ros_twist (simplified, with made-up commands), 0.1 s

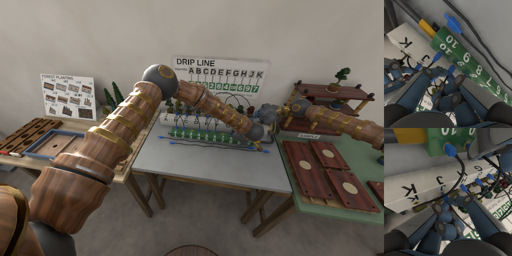R 886 -251 107, 50 50 -70, 50 50 71, 0, tips 0 32 124, 10 3 177, 0 -27 67, -12 3 178. L 787 -179 72, 71 -3 -70, -70 2 -71, 0, tips 0 -32 124, 10 -3 177, 0 27 67, -11 -3 177. Base. Camera 117 11 699, 72 12 -68, 16 -99 0

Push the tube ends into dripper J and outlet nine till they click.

right_twist: {linear: {x: 0.000, y: -0.004, z: -0.035}, angular: {x: 0.00, y: 0.00, z: 0.00}}
right_gripper: {position: 0.000}
right_thumb: {thumb_x: 0.000, thumb_y: 0.000, thumb_z: 0.000}
right_index: {index_x: 0.000, index_y: 0.000, index_z: 0.000}
right_middle: {middle_x: 0.000, middle_y: 0.000, middle_z: 0.000}
right_ring: {ring_x: 0.000, ring_y: 0.000, ring_z: 0.000}
left_twist: {linear: {x: -0.006, y: 0.001, z: -0.035}, angular: {x: 0.00, y: 0.00, z: 0.00}}
left_gripper: {position: 0.000}
left_thumb: {thumb_x: 0.000, thumb_y: 0.000, thumb_z: 0.000}
left_index: {index_x: 0.000, index_y: 0.000, index_z: 0.000}
left_middle: {middle_x: 0.000, middle_y: 0.000, middle_z: 0.000}
left_ring: {ring_x: 0.000, ring_y: 0.000, ring_z: 0.000}
cmd_vel: {linear: {x: 0.000, y: 0.000}, angular: {z: 0.00}}
